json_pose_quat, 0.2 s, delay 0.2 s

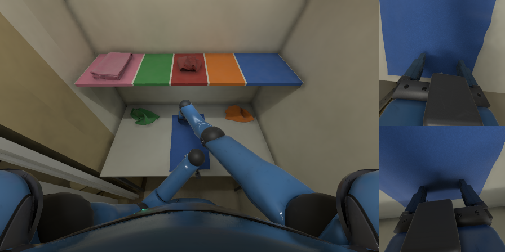R 699 28 839, 26 2 -97, -6 100 0, 85. L 389 -28 858, 33 1 -94, -2 -100 -2, 80. Base. Head 0 54. Camera 103 0 1600, 58 0 -81, 0 -100 0
{"right": {"position": [0.699, 0.028, 0.839], "rotation": [0.129, -0.029, 0.991, 0.004], "gripper": 0.085}, "left": {"position": [0.389, -0.028, 0.858], "rotation": [0.008, -0.986, 0.012, -0.168], "gripper": 0.080}, "base": [0.000, 0.000, 0.000], "head": [0.001, 0.948]}

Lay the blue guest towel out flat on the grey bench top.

{"right": {"position": [0.700, 0.028, 0.838], "rotation": [0.129, -0.027, 0.991, 0.005]}, "left": {"position": [0.380, 0.010, 0.865], "rotation": [0.007, -0.981, 0.128, -0.147], "gripper": 0.074}}
